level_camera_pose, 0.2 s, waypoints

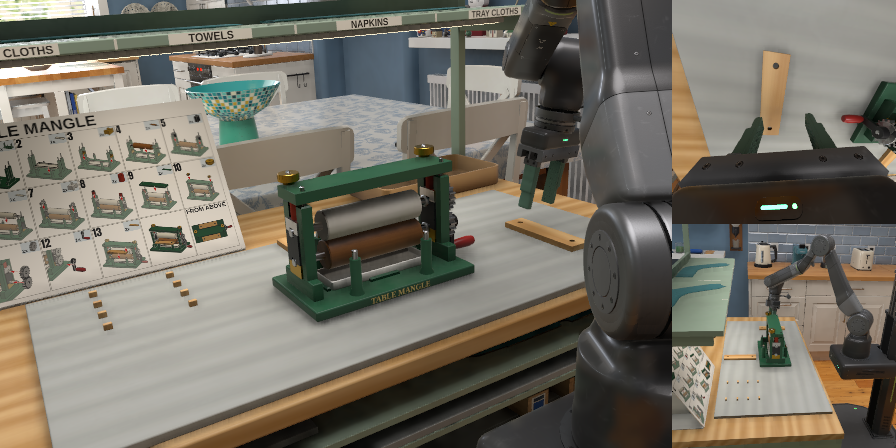R 320 322 1019, -17 98 3, -75 -11 -65, 60. Base. Camera 1184, -2 32 95, 100 7 0
R580580505483598503425489435060 B500500500

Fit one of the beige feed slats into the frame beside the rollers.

R582582505492600502417495445060
